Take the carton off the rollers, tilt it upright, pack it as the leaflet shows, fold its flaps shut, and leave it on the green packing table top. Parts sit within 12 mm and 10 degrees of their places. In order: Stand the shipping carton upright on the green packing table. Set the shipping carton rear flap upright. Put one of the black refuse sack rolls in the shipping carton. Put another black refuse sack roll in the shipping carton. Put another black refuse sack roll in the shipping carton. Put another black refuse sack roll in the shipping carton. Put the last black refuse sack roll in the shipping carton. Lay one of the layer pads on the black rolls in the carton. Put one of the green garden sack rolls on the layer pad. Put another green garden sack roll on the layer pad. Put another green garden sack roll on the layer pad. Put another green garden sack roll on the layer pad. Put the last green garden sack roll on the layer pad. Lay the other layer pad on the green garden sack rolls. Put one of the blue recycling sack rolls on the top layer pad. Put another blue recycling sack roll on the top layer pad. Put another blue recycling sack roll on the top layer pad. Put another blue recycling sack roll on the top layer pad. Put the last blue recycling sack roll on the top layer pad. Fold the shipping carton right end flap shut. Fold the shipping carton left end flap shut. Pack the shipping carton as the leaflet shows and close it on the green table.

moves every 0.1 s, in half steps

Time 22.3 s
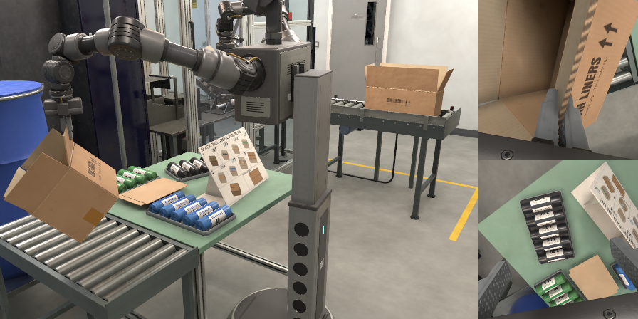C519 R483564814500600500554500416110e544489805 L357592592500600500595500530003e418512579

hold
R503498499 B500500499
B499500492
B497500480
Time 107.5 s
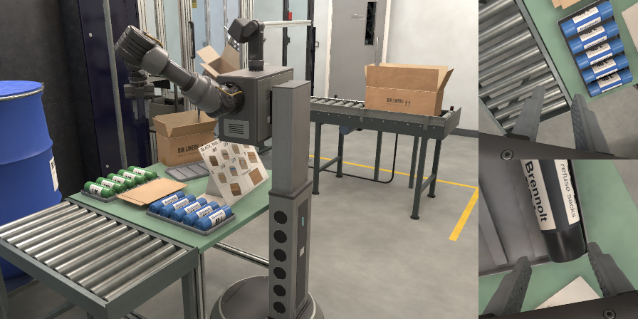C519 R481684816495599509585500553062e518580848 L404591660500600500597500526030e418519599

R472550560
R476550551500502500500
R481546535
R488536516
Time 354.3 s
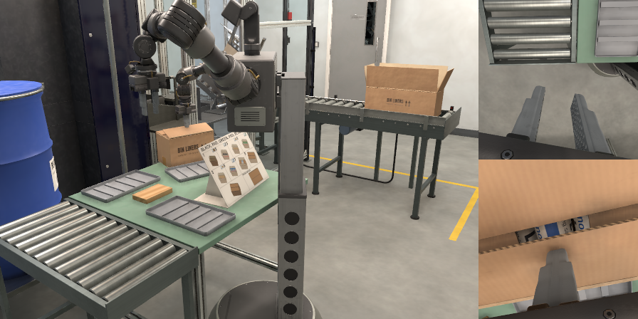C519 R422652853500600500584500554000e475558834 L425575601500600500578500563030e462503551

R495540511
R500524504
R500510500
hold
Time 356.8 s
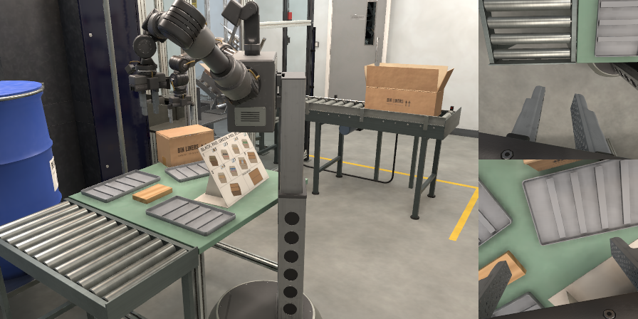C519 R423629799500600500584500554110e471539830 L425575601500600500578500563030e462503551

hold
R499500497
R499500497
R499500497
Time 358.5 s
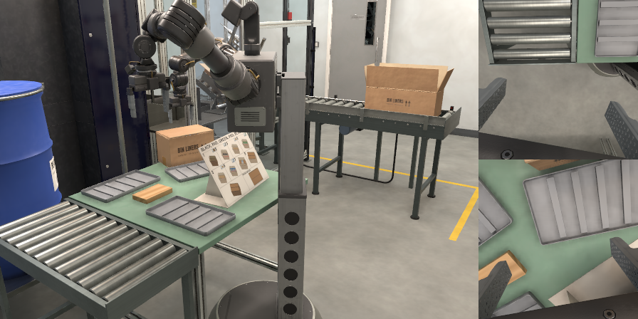C519 R423629799500600500584500554110e470539830 L425575601500600500578500563110e462503551

hold
hold
hold
hold
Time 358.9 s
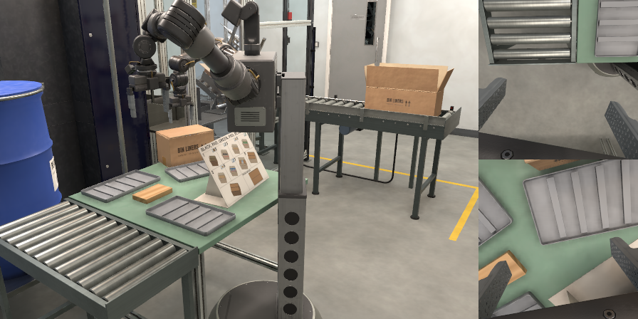C519 R423629799500600500584500554110e470539830 L425575601500600500578500563110e462503551

hold
hold
hold
hold
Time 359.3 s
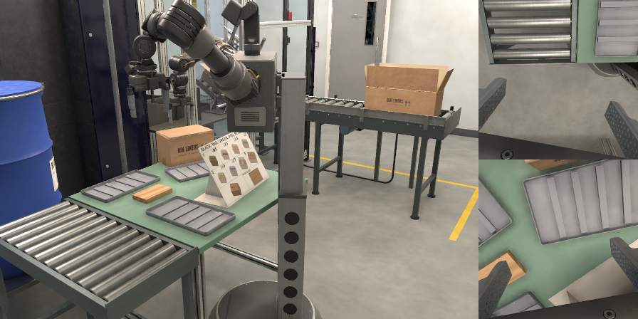C519 R423629799500600500584500554110e470539830 L425575601500600500578500563110e462503551

done
